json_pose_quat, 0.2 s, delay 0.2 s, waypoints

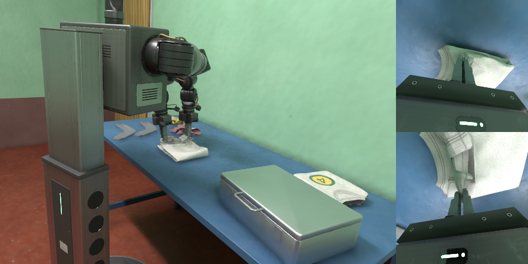R 423 77 67, 10 -13 -99, -29 -95 9, 7. L 560 33 67, -3 -8 -100, -28 -96 8, 3. Base. Camera -659 -855 541, 79 54 -29, 58 -81 8
{"right": {"position": [0.423, 0.077, 0.067], "rotation": [0.057, 0.986, -0.143, 0.061], "gripper": 0.007}, "left": {"position": [0.560, 0.033, 0.067], "rotation": [0.041, 0.989, -0.140, -0.008], "gripper": 0.003}, "base": [0.000, 0.000, 0.000]}

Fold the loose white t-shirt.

{"right": {"position": [0.427, 0.083, 0.056], "rotation": [0.058, 0.984, -0.156, 0.060], "gripper": 0.006}, "left": {"position": [0.563, 0.037, 0.057], "rotation": [0.039, 0.990, -0.132, -0.008], "gripper": 0.005}, "base": [0.000, 0.000, 0.001]}
